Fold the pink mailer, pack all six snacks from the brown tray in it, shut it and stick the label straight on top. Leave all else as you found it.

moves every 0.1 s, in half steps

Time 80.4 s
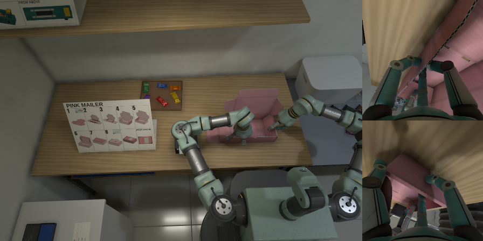C559 R615785409465594505510509401068t500415646i513508649m478511650e694732369 L572786392517599501414514549000t500505644i508494644m495497645e494738377

Rt500514507m513495498
Rt500512506m509497498
Rt500508504i484491491m507497498
Rt500506502i485491491
hold
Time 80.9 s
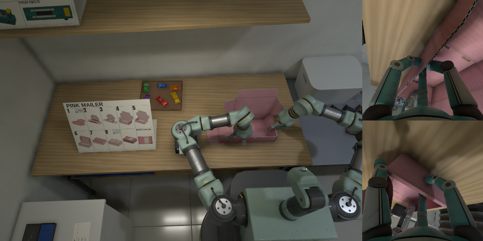C559 R615785409465594506509510401067t500414646i513507648m480510651e695732369 L572786392517599501414514549000t500505644i508494643m495497645e494739377

hold
hold
Rt500503500i491496496m506498496
Rt500502500i483492490m518492492
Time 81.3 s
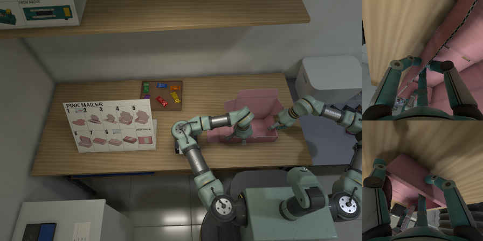C559 R615785409465594506510510401066t500413645i513506648m480510650e695732369 L572786392517599501414514549000t500505644i508494643m495497645e494739377

Rt500501499
Rt500500501i483493490m516493494
Ri483494491m509496496
Rt500505504m506497497
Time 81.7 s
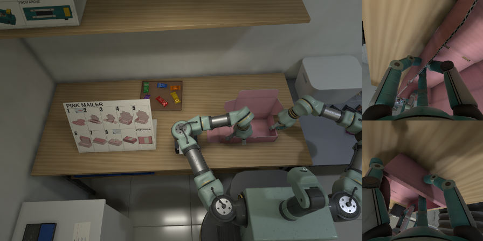C559 R615785409466594505510509401063t500409643i513504647m487507648e694732369 L572786392517599501414514549000t500505644i508494643m495497645e494739377

Rt500507504m507498497
hold
hold
R496502498494516496500
R496500496489532489500
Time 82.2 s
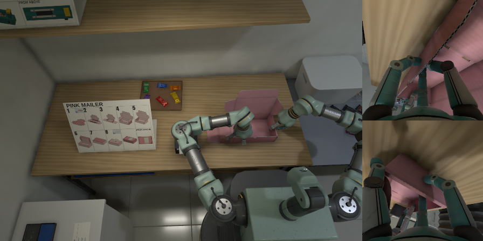C559 R615785409466594506509509401064t500409644i513505647m487508648e694732369 L572786392517599501414514549000t500505644i508494643m495497645e494739377

R497498494485544483500
R497498494483550483500t500511503
R496498498486550481500t500510503i484496492
R496496506490550481500t500507500i486499493
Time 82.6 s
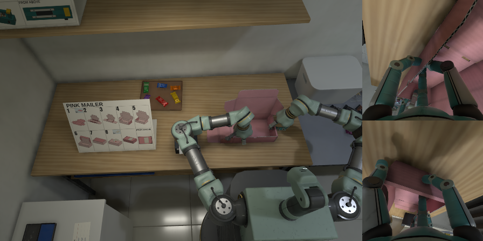C559 R615785408477597505483501401056t500419647i511500646m487507648e690729371 L572786392517599501414514549000t500505644i508494644m495497645e494738377

R495496510492548481500t500499498
R497496514492546481500t500491497i487500494m507496497
R497498510495534488500t500495499
hold
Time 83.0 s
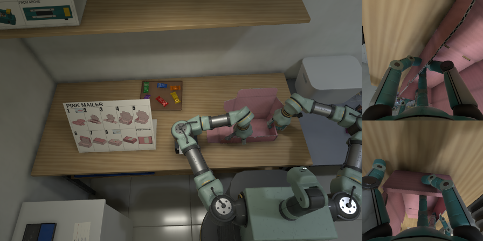C559 R615785409488599505458499409059t500413644i510500645m488509648e685726375 L572786392517599502414514549000t500505644i508494643m495497645e494738377

hold
R502498504500502498500t500502501i487499493
Ri486497492
Rt500501501
